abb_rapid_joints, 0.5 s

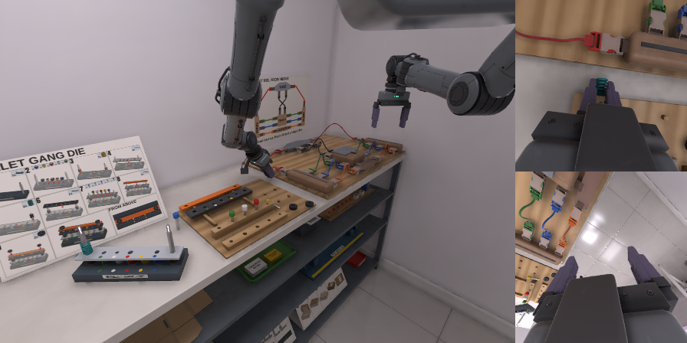R joints 30 -3 -4 74 -3 -104 9, 590 -188 256, 0 0 -100, 0 -100 0, 94. L joints 28 14 3 32 -44 -28 -20, 584 272 44, 39 -41 -82, -72 -69 0, 19. Torso joints 786. Base. Camera -407 239 490, 91 8 -40, 8 -100 -2
T_ROB_R: MoveAbsJ [29.5,-3.3,-4.1,73.9,-3.5,-103.6,8.5], vmax, fine, tool0;
T_ROB_R: g_MoveTo 94.0;
T_ROB_L: MoveAbsJ [27.8,13.9,3.1,32.2,-44.4,-28.4,-20.0], vmax, fine, tool0;
T_ROB_L: g_MoveTo 19.4;
Set_torso [786.4];
Set_base [0.0,0.0,0.0];

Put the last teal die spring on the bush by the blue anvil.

T_ROB_L: MoveAbsJ [14.3,17.4,6.1,65.3,-59.3,-48.4,2.1], vmax, fine, tool0;
T_ROB_L: g_MoveTo 0.4;
Set_base [-0.1,0.0,0.0];
